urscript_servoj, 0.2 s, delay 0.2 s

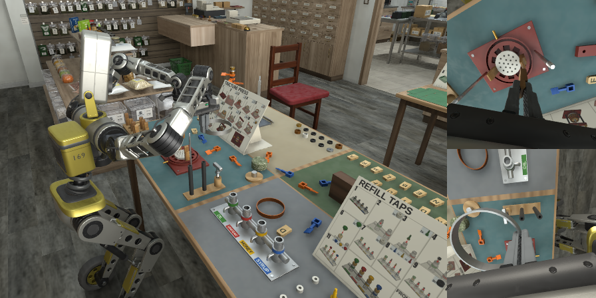R joints 169 67 -135 101 -58 115 -58, 318 -377 299, 0 0 -100, -100 4 0, 3. L joints 133 -3 -121 77 -39 76 13, 425 -52 181, 0 -1 -100, 73 68 0, 8. Torso joints 296. Base. Camera -343 -1265 817, 57 67 -48, 76 -65 0
servoj([2.9565, 1.1673, -2.3503, 1.7650, -1.0132, 2.0121, -1.0057]) # right
rq_move(248) # right
servoj([2.3189, -0.0531, -2.1142, 1.3368, -0.6772, 1.3189, 0.2333]) # left
rq_move(236) # left
set_torso([0.296])
set_base([0.000, 0.000, 0.0000])

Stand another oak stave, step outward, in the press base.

servoj([2.9494, 1.1600, -2.3504, 1.7560, -1.0131, 2.0077, -1.0112]) # right
rq_move(254) # right
servoj([2.2636, -0.0577, -2.1515, 1.3505, -0.7147, 1.2432, 0.2544]) # left
rq_move(255) # left
set_torso([0.295])
